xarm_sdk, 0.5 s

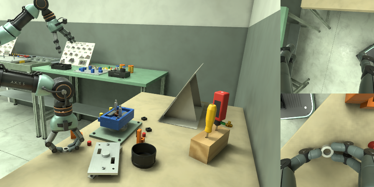R 349 -280 0, 0 0 -100, 100 -3 0, 16, tips 0 -19 129, 12 15 130, -12 14 130. L 462 260 340, 47 0 -88, -62 -71 -33, 126, tips 0 75 145, 12 -74 147, -12 -74 147. Base. Camera 253 -966 418, 48 83 -28, 87 -49 5
right.set_servo_cartesian([349.3, -279.8, -0.5, 179.9, -0.1, 88.2])
right.set_gripper_position(108)
right.move_thumb(0.0, -18.6, 129.2)
right.move_index(11.5, 14.6, 130.3)
right.move_middle(-11.5, 14.3, 130.1)
left.set_servo_cartesian([461.7, 260.0, 339.9, -159.5, -19.6, -48.3])
left.set_gripper_position(850)
left.move_thumb(0.0, 75.1, 145.4)
left.move_index(11.5, -74.1, 146.5)
left.move_middle(-11.5, -74.1, 146.5)
base.move(0.0, 0.0, 0.0)

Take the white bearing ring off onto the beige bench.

right.set_servo_cartesian([349.1, -279.7, -1.1, 179.9, 0.0, 88.2])
right.set_gripper_position(128)
right.move_thumb(0.0, -20.7, 129.2)
right.move_index(11.5, 16.7, 130.4)
right.move_middle(-11.5, 16.3, 130.1)
left.set_servo_cartesian([462.0, 259.8, 339.8, -159.5, -19.5, -48.3])
base.move(-0.1, 0.0, 0.0)
